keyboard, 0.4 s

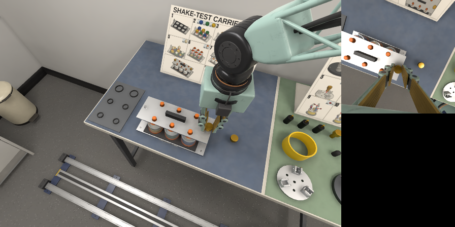R 137 566 292, -1 100 1, 99 1 -16, 28. Base. Camera 680, 0 86 52, 100 0 0

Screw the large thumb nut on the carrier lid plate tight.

> e31 x28
